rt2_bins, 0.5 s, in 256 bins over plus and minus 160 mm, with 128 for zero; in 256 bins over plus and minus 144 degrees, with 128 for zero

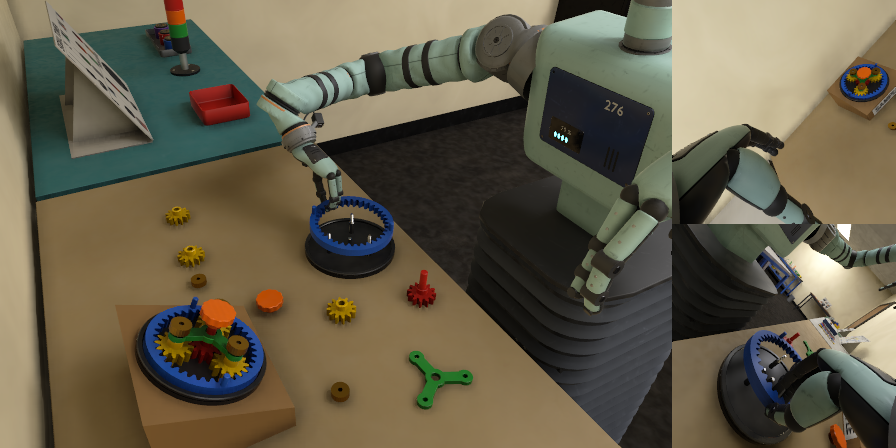R 423 -248 68, -1 14 -99, -23 96 14, 9, tips 13 27 104, 17 50 105, 3 49 105. L 452 332 374, 0 0 -100, -100 0 0, 81, tips 13 10 103, 18 -89 104, 3 -90 105. Base. Camera 765 490 620, -35 -72 -60, -90 44 0

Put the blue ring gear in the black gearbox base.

0 129 127 107 129 128 128 255 128 128 128 128 128 128 128 128 128 128 128 128 128 128 128 0 128 128 128 128 128 128 128 128 128 128 128 128
